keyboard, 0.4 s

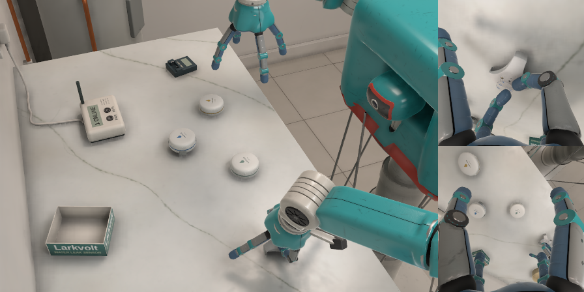R 60 559 832, 0 100 0, 34 0 -94, 126, tips 0 -73 123, 72 0 123, 0 72 123, -72 0 123. L 110 782 548, -12 94 32, 36 34 -87, 7, tips 0 11 113, 92 0 112, 0 -9 111, -94 0 110. Camera 811, 0 70 72, 100 0 0

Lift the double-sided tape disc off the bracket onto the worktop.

L> a3 r2 w8 k11 l4 z24 thumb 0 8 -2 middle 0 -6 0
